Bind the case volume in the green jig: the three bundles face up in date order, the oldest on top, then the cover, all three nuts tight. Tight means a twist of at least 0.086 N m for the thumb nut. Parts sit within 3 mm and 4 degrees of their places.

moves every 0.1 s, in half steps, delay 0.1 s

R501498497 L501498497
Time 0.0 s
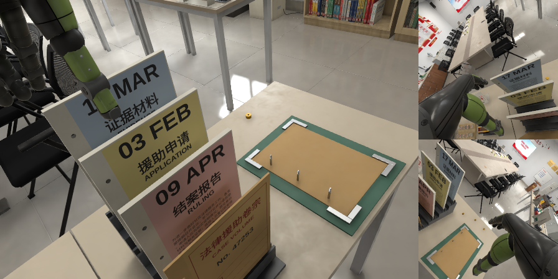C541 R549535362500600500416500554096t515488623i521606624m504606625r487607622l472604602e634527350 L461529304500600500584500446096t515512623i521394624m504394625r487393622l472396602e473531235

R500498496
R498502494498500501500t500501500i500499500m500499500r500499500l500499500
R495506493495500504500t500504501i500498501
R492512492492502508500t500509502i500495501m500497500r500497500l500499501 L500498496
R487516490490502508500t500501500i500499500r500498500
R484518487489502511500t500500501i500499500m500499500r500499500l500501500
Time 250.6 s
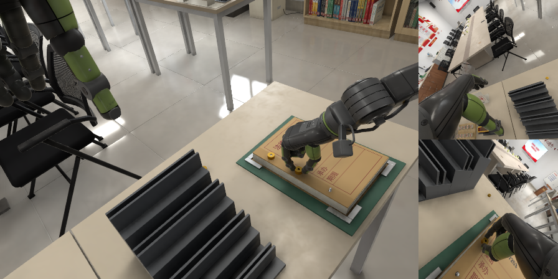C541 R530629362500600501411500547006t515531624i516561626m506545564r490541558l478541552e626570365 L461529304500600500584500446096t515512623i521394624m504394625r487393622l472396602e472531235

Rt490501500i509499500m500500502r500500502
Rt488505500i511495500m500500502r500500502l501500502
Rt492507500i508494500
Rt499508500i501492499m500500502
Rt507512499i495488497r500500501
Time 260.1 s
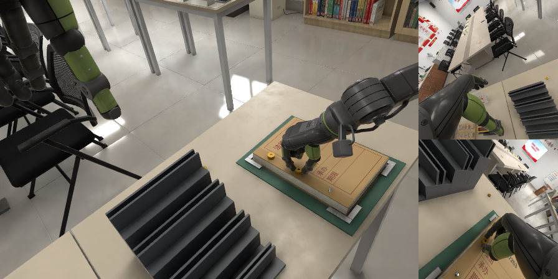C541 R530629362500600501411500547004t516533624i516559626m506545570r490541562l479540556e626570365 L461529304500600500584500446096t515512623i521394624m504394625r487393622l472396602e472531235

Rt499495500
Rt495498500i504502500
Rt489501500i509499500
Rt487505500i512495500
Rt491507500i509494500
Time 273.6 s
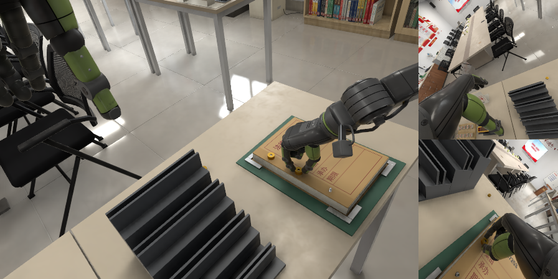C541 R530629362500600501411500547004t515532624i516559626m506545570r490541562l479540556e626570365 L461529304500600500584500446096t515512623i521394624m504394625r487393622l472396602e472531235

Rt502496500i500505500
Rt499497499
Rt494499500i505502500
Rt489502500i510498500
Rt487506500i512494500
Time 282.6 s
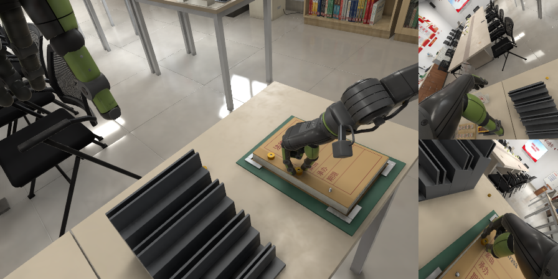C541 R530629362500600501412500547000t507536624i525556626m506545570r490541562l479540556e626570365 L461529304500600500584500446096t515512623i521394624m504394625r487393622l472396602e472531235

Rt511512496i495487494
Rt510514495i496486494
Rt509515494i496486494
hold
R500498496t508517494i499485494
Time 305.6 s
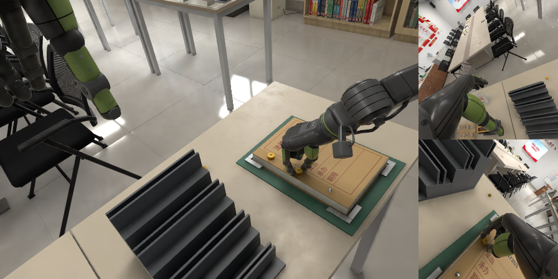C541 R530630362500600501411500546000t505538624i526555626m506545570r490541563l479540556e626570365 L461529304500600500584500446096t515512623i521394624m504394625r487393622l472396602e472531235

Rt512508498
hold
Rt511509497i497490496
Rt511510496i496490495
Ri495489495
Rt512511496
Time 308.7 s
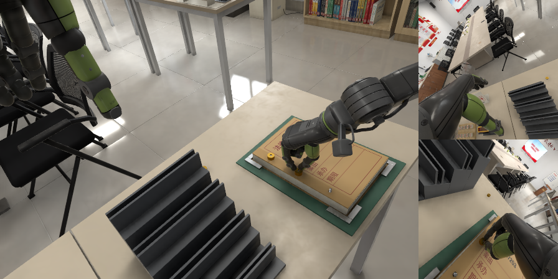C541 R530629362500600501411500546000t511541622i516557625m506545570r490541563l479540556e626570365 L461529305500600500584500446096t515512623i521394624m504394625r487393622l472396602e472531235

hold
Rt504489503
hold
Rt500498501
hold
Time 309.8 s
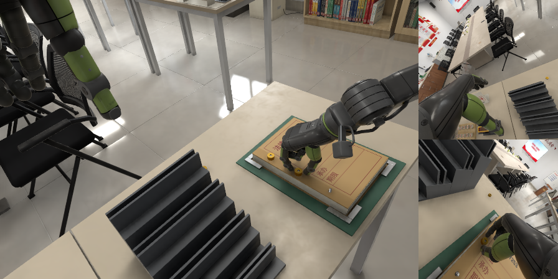C541 R530630362500600501411500546010t515529624i515565625m506544574r490540566l479539559e626570365 L461529304500600500584500446096t515512623i521394624m504394625r487393622l472396602e472531235

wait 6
R498498496t500498500i500502500
hold
R498498496
hold
hold
hold
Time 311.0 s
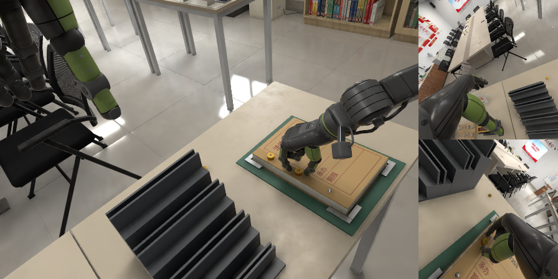C541 R530630361500600501411500546013t515527624i515567625m506544574r490540566l479539559e626570365 L461529304500600500584500446096t515512623i521394624m504394625r487393622l472396602e472531235

Rt500505500i500495500
hold
Rt500505500i500495500
Rt500504500i500495500
Rt500504500i500495500
Rt500505500i500495500
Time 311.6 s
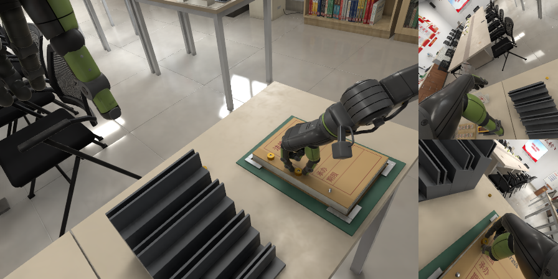C541 R530629361500600501411500546005t515532625i516560626m506544574r490540566l479539559e626570365 L461529304500600500584500446096t515512623i521394624m504394625r487393622l472396602e472531235

Rt500506500i500498500
Rt501504499i501495499
Rt501512496i502488496m500500498r500501498l500501498
Rt502517494i503483494m500500497r500500497
Rr500500497l501500497
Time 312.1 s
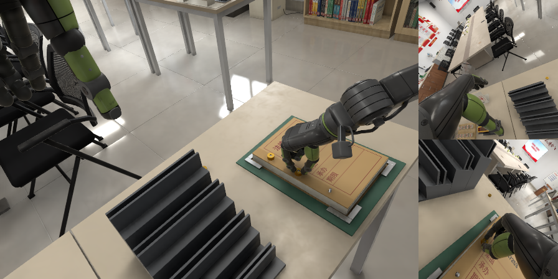C541 R530630362501600501411500546000t514535624i516556625m506544572r490541564l479539558e626570365 L461529304500600500584500446096t515512623i521394624m504394625r487393622l472396602e472531235

Rt503517494i503483493m500500497r500500497l501500497
Rt504516494m500500497r500500497
Rm500500497r500500497l500500498
Rm500500497r500500497l500500498
hold
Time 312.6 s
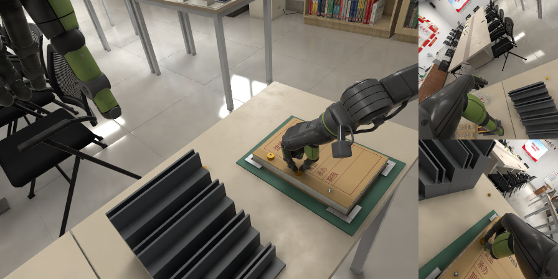C541 R530630362501600501412500547000t512539623i516554625m506544568r490540560l479539554e626570365 L461529304500600500584500446096t515512623i521394624m504394625r487393622l472396602e472531235

Ri503484493m501500497r500501497l500501498
Rm501500497
hold
Ri502488495m500501497r499501499l500501499
hold
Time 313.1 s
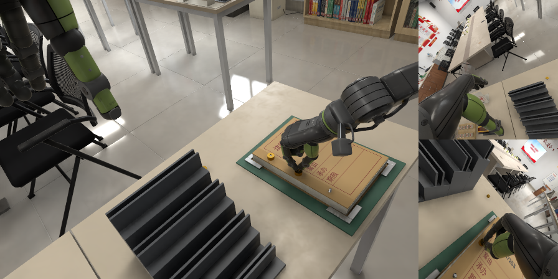C541 R530628362500600502412499547000t511539623i517551624m507544564r490541557l479540552e626570365 L461529304500600500584500446096t515512623i521394624m504394625r487393622l472396602e472531235

hold
Rt503508497i502496497m500499502r500499501l500499501
Rt498497500i503506500m500499504r501499502l500499502
Rt497496500i504506500r501499503l501499503
Rt494498500i506503500m500500503r500500503
Rt493501501i506499501m500500502l501500502
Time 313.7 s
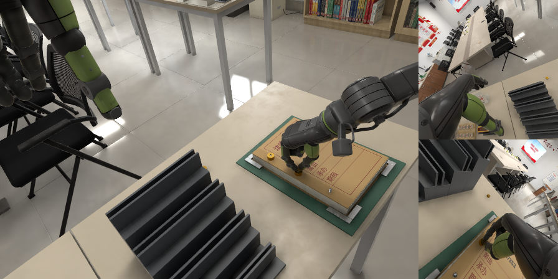C541 R529628362500600501411499546000t509540622i520554623m507544566r490541559l479540554e626570365 L461529304500600500584500446096t515512623i521394624m504394625r487393622l472396602e472531235

Rt494504501i505495501m500500502r500500502
Rt497504501i502494500m500500502l500500502
Rt503505501i498493499
Rt511506500i495491497r500500501
Rt515507499i494490496m500500501
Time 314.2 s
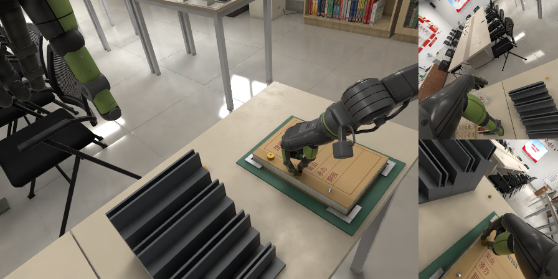C541 R530628361500600501411500546000t505544623i524548624m507544569r490541562l480540556e626570365 L462529304500600500584500446096t515512623i521394624m504394625r487393622l472396602e472531235

Rt516501500i496496498
Rt517503499i498497498
Rt518506498i499498498m500500501r500499501
Rt518508497i498495497l500500501
Rt517511496i498492495
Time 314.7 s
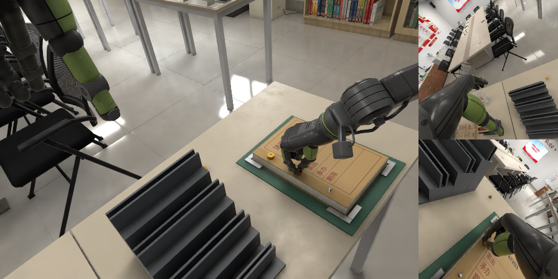C541 R529628360500600501411500546000t504542622i521549624m507544570r490541562l480540557e626570365 L461529304500600500584500446096t515512623i521394624m504394625r487393622l472396602e472531235

Rt517513495i499490495
Rt517515494i500489494
Ri501488494
Rt517516494
Rt511497502i498505501
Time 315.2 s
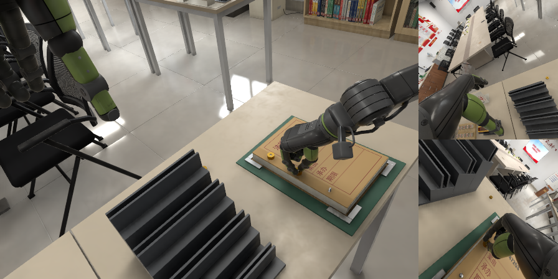C541 R529629360500600500411500545000t503541621i519550623m507544571r490540563l479540557e626571365 L461529304500600500584500446096t515512623i521394624m504394625r487393622l472396602e472531235

Rt509494501i496508500
Rt509493501i496509500
Rt505494502i500506501
R506504510t500498502i505502501
Rt497502503i508498502
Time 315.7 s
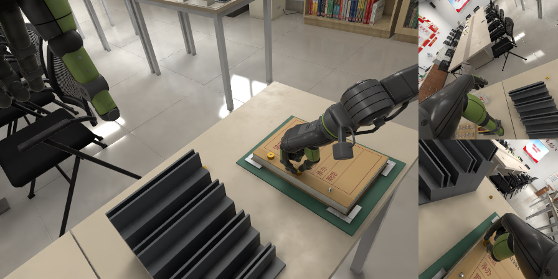C541 R529629360500600500411500545000t506539620i519553622m507544571r490540563l479540557e626570365 L461529304500600500584500446096t515512623i521394624m504394625r487393622l472396602e472531235

Rt495504502i507496501
Rt497505501i501493500
Rt505506500i496491498
Rt513507499i494489496
Rt514501500i495496498
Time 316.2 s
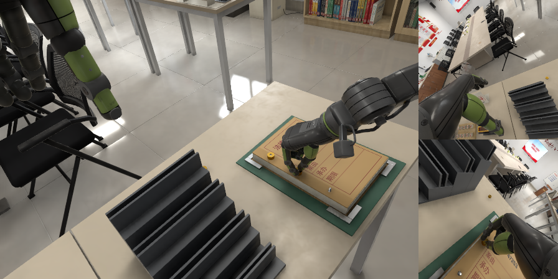C541 R530628361500600501411500546000t507544623i523547623m507544571r490540563l479540557e626570365 L462529304500600500584500446096t515512623i521394624m504394625r487393622l472396602e472531235

Rt514502499
Rt515504499
Rt515507498i499497498
Rt515510496i499495497
Rt515512495i499492496
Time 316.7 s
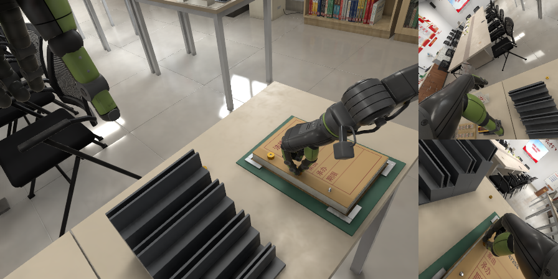C541 R529628360500600500411500546000t507542623i520549623m507544571r490540563l479540557e626570365 L461529304500600500584500446096t515512623i521394624m504394625r487393622l472396602e472531235

Rt514513494i499490495
Rt514515493i500489494
hold
Rt508497501i499506501
Rt508495501i499509501
Rt508493501i499511501
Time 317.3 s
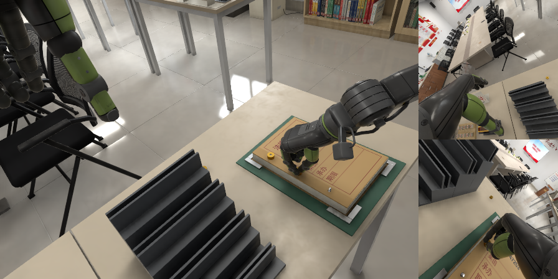C541 R529629359500600500411500545000t506541621i518549622m507544571r490540563l479540557e626571365 L461529304500600500584500446096t515512623i521394624m504394625r487393622l472396602e472531235

R505504513t506493502i500509502
R505502513t500496502i503506502
Rt495501502i507501502
Rt492507501i507496502
Rt494507500i504494500
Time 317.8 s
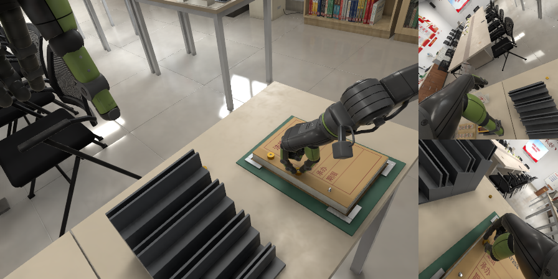C541 R529628360500600500411500546000t509538623i523554624m507544571r490540563l479540557e626570365 L461529304500600500584500446096t515512623i521394624m504394625r487393622l472396602e472531235

Rt502507500i498492499
Rt511507499i495490496
Rt514508498i495490496
Rt514502500i496497498
Rt514503499
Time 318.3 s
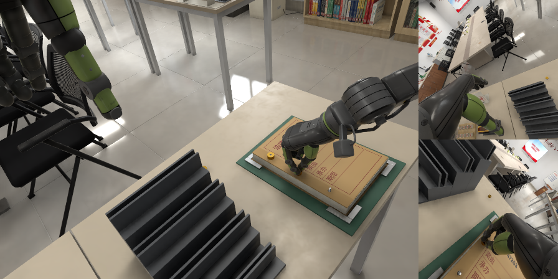C541 R530628361500600501411500546000t507544623i523548624m507544571r490540563l479540557e626570365 L462529304500600500584500446096t515512623i521394624m504394625r487393622l472396602e472531235

Rt515506498i498496497
Rt514509497i498494497
Rt514511495i498492495
Rt514513494i499490494
Rt514514493
